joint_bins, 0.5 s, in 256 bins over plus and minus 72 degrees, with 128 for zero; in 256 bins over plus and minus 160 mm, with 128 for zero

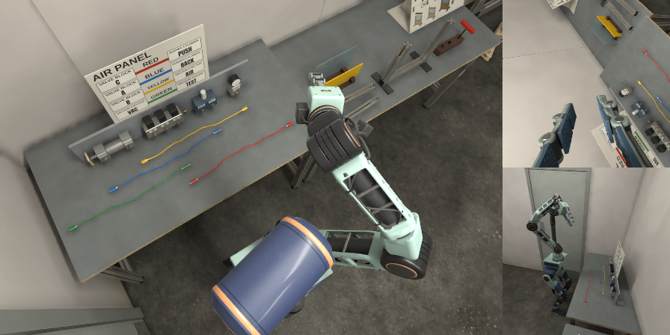R joints -39 -43 -9 93 -54 96 -50, 264 -163 712, 65 -47 -60, -53 29 -80, 36. Torso joints 388. Base. Camera -42 223 1376, 30 -23 -93, -52 -85 4

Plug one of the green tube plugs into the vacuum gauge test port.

123 165 90 102 140 124 133 67 128 128 128 128
